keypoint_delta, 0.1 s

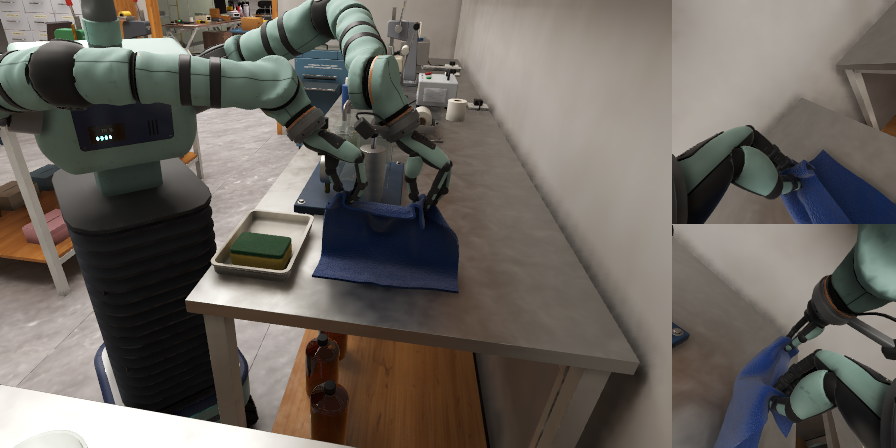R 26 295 636, 12 99 -1, 92 -11 -37, 2, tips 13 32 104, 18 47 105, 3 47 105. L 150 295 610, -1 100 -7, -97 0 24, 2, tips 12 -27 105, 17 -42 106, 3 -42 105. Camera 427, 1 48 88, 100 -3 0

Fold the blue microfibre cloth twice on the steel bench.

R502509509503499500494500503t501508497i499493497m500496498 L501508508507500503498500505t501484495i500509497m500503498
